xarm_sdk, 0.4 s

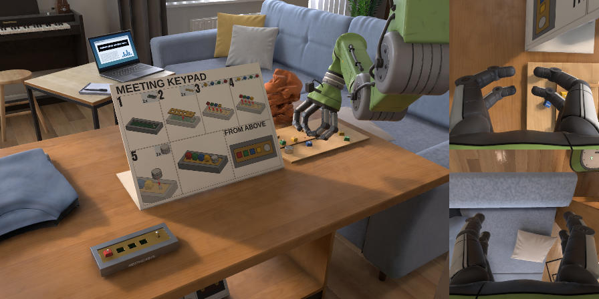R 387 -734 208, 0 0 -100, 0 100 0, 126, tips 18 -74 147, 18 74 147, -18 74 147, -18 -74 147. L 397 90 84, 1 47 -88, 100 -2 0, 26, tips 18 21 131, 18 -21 131, -18 -21 131, -18 21 131. Base. Camera -363 841 574, 75 -48 -46, -53 -85 1
right.set_servo_cartesian([387.5, -734.5, 208.3, -180.0, -0.1, -180.0])
right.set_gripper_position(850)
right.move_thumb(18.4, -73.8, 146.7)
right.move_index(18.4, 73.6, 146.7)
right.move_middle(-18.4, 73.6, 146.7)
right.move_ring(-18.4, -73.6, 146.7)
left.set_servo_cartesian([396.7, 90.1, 84.4, -179.8, -27.8, 88.5])
left.set_gripper_position(175)
left.move_thumb(18.1, 21.2, 131.0)
left.move_index(18.4, -20.8, 130.6)
left.move_middle(-18.4, -20.8, 130.8)
left.move_ring(-18.4, 20.7, 130.6)
base.move(0.0, 0.0, 0.0)

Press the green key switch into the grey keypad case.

right.set_servo_cartesian([387.7, -734.4, 207.6, -180.1, 0.0, -180.0])
left.set_servo_cartesian([469.8, 90.7, 63.0, -179.7, -27.9, 88.5])
left.set_gripper_position(174)
left.move_thumb(18.1, 21.1, 131.0)
left.move_index(18.4, -20.9, 130.5)
left.move_middle(-18.4, -20.9, 130.7)
left.move_ring(-18.4, 20.8, 130.6)
base.move(-0.1, 0.1, 0.0)
